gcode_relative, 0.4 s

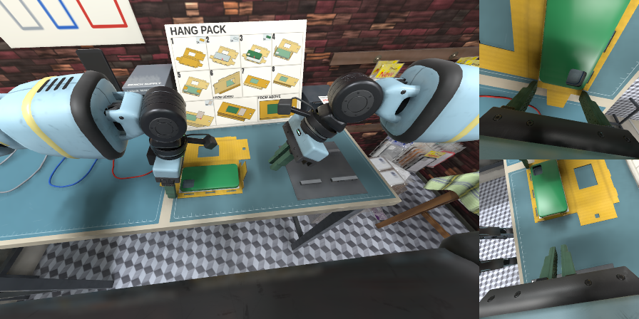R 445 -125 53, 1 50 -87, 100 -2 0, 9. L 449 141 14, 0 22 -97, -100 2 0, 82. Base. Head -6 52. Camera 208 -8 384, 61 -7 -79, -11 -99 0

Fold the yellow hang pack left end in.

T1 G91 G1 X0.0 Y0.0 Z0.0 A0.0 B0.0 C0.0 S9.6
T2 G91 G1 X-0.4 Y-3.7 Z1.2 A13.8 B0.1 C-0.2 S79.0
